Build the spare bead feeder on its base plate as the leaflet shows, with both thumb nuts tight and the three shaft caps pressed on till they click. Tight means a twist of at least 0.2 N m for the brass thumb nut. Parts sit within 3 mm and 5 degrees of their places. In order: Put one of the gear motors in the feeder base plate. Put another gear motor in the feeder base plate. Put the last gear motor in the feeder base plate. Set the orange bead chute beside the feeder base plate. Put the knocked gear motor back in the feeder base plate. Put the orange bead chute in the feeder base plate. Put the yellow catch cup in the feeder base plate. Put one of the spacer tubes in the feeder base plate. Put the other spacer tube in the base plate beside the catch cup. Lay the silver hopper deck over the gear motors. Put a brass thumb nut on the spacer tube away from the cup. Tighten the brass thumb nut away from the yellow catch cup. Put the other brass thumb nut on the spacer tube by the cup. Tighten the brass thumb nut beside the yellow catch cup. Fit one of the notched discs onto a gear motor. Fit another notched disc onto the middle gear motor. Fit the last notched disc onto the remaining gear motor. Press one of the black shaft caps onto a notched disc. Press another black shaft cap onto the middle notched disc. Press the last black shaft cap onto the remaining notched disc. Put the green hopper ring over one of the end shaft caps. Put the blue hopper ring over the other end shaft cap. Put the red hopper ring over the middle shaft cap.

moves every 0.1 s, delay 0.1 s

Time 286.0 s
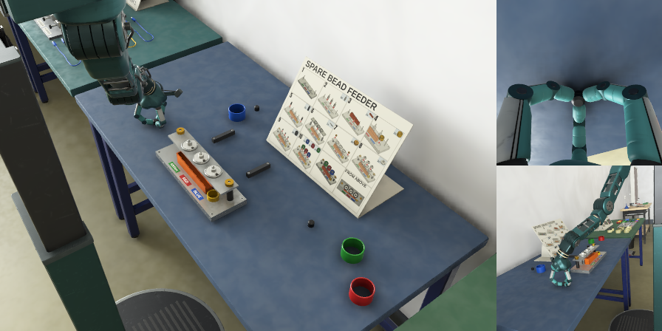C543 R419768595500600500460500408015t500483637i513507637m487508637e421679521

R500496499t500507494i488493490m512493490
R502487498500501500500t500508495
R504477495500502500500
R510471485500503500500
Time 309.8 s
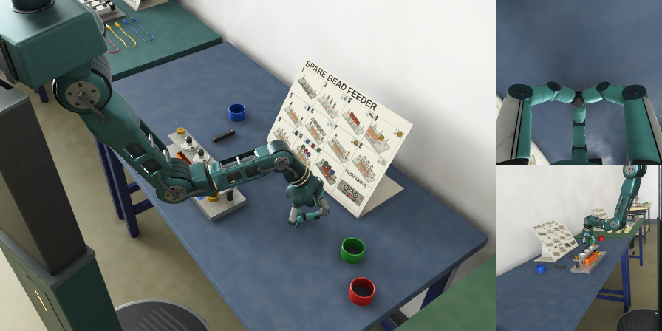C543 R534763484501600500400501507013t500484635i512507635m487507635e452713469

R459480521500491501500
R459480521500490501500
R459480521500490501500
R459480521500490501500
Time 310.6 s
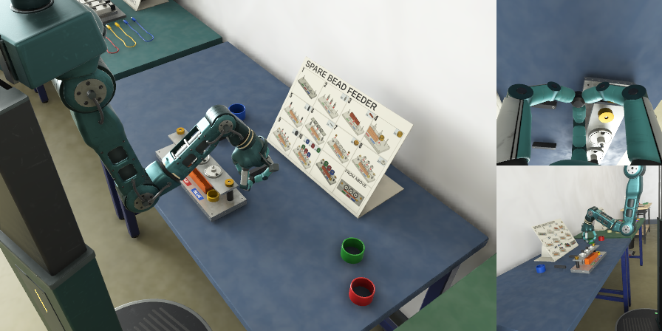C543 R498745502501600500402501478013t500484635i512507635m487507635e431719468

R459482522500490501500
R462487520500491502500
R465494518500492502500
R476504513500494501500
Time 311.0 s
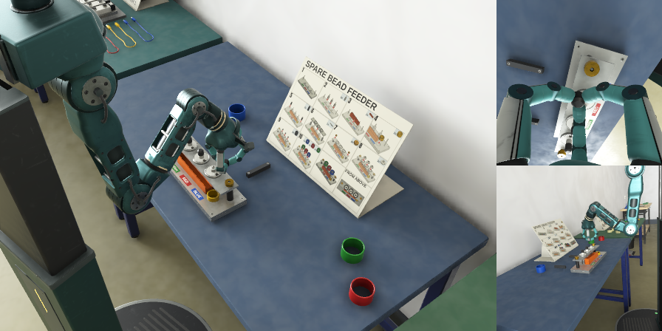C543 R481738510501600500406501465013t500484635i512507635m487507635e426719467

R486511508501496501500
R494508504
R498503501
R500501500500500500500
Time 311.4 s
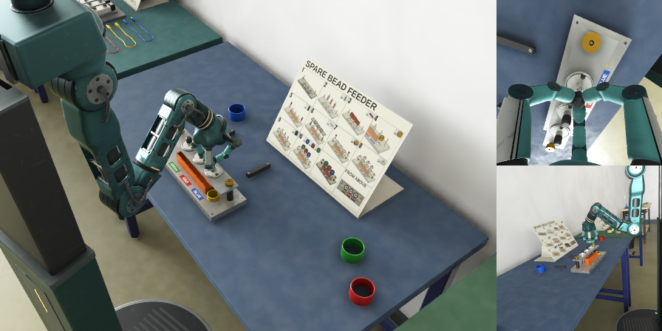C543 R474740514500600500409500459013t500484635i512507635m487507635e423720465

hold
hold
R501501500
R501503499
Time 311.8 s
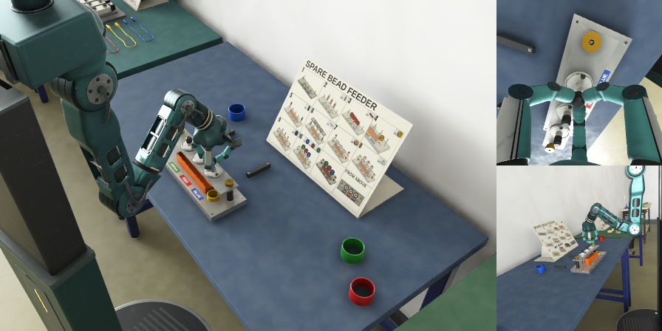C543 R474741514500600500409500459013t500484635i512507635m487507635e422720465

R500505498
R500506499
R500506500
R500505500
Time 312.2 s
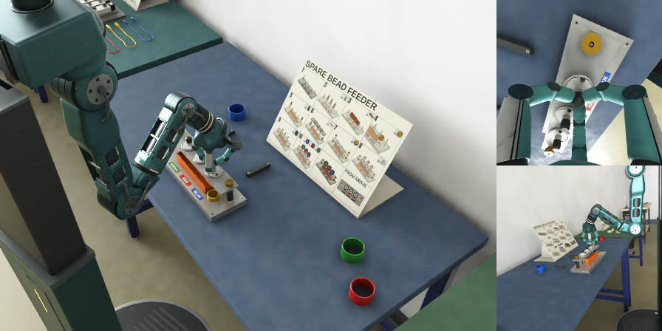C543 R474743514500600500409500459013t500484635i512507635m487507635e422720464

R500505500
R500506500
R500506500
R500505500
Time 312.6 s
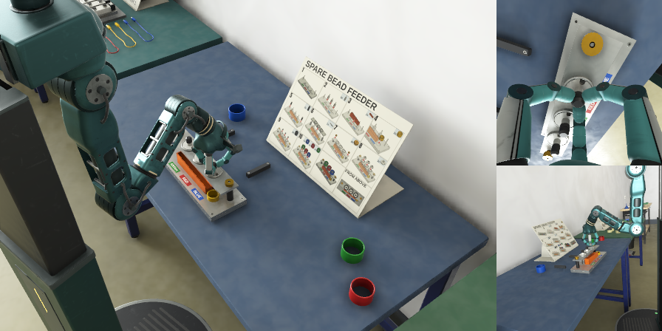C543 R474745514500600500409500459013t500484635i512507635m487507635e421720463

hold
hold
R501504500
hold
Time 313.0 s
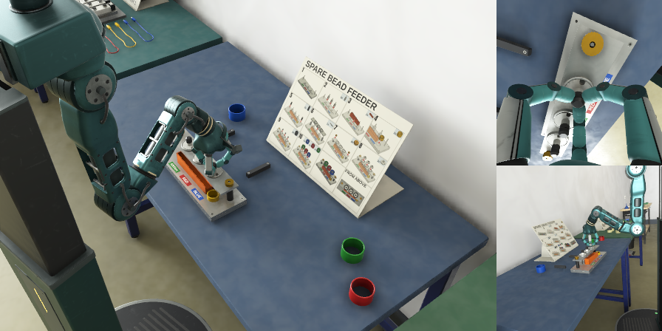C543 R474745514500600500409501459013t500484635i512507635m487507635e420720462

Rt500505497i492496495m509494494
R500503500t500502499i497498499m503498499
R500501500t500499500i500500501m500500501
Rt500499500i501501500m499501500
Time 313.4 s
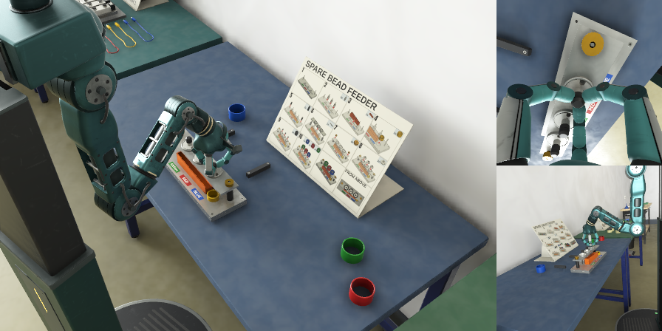C543 R474745514500600500409500459013t500484635i512507635m487507635e421720462

R501500500t500498500i502501500m498501500
Rt500498500i502501500m498501500
R500499500t500494501i506504500m495503500
R500498500t500489502i511506501m489506501
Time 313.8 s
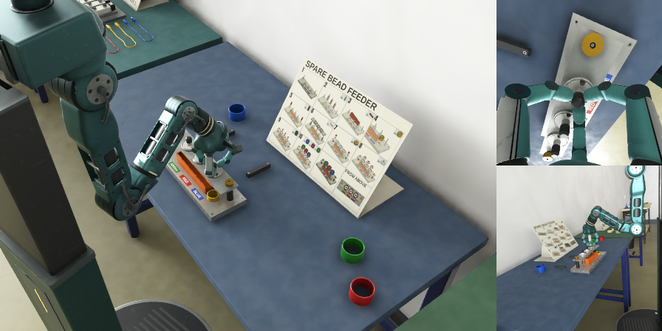C543 R474745514500600500409500459019t500481635i514508635m485509635e421720462

R500495500t500486504i515508504m486508504
R500486500t500486509i516509512m484509512
R502476499t500484514i515509515m486508515
R509467495500503500500t500484511i513507510m488507510
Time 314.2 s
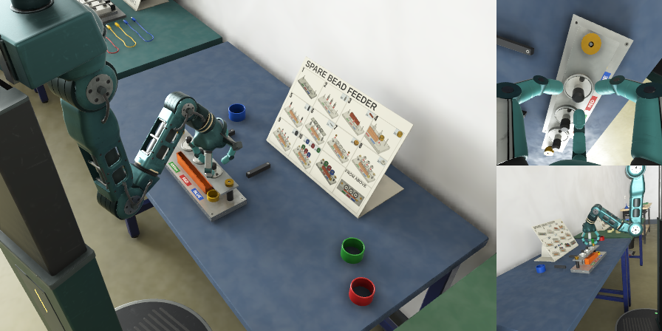C543 R474741514500600500409500459056t500464643i531518644m468518644e422720464

R519464488500507500500t500490506i509505505m491505505
R531476480499509501500
R540493474499510501500i503502501m497502501
R544504471500510500500t500498500
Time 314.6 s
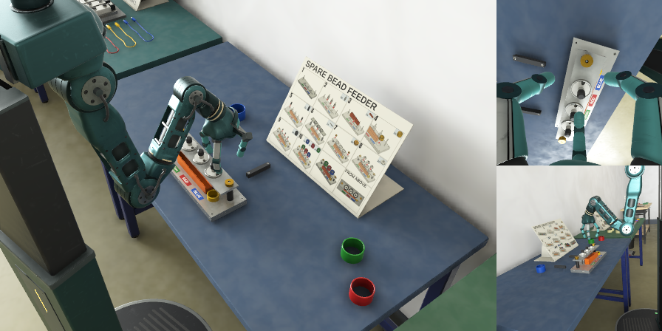C543 R484729507500600500405500468081t500451652i542524652m457525652e431718471

R544509471500510499500
R544510471499510499500
R543511472499509499500
R544511472500509499500
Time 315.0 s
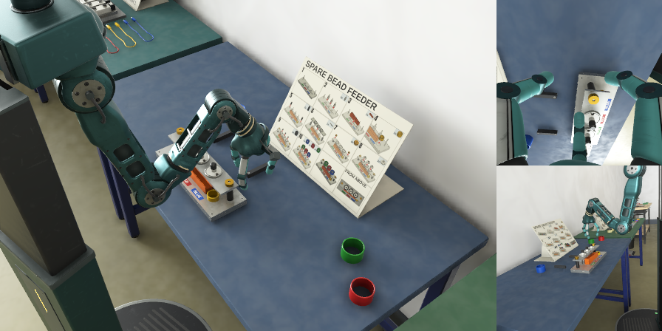C543 R503733495499600500402499483083t500450652i543525652m457525652e438717470

R544511472500510499500
R544511472499510499500
R544511473499509499500
R544511473500509499500
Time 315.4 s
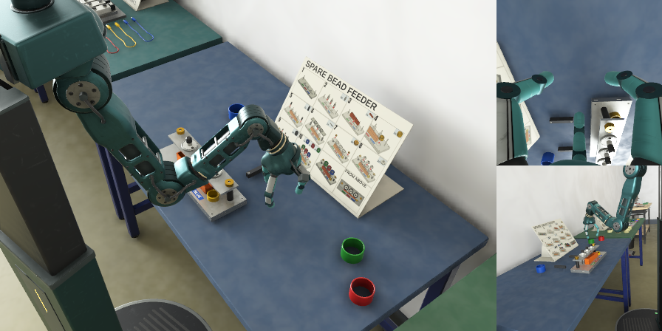C543 R522738482499600500400499497083t500450652i543525652m457525652e448714469

R544511472500510499500
R543511472500510499500
R544511472499510499500
R544511473499509499500
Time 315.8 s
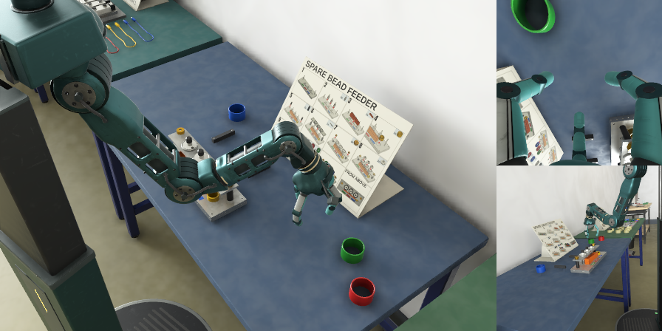C543 R540742470499600501401499512083t500450652i543525652m457525652e461709466

R544511473500509498500
R540510475500509498500
R535509478499508499500
R528507483499506499500
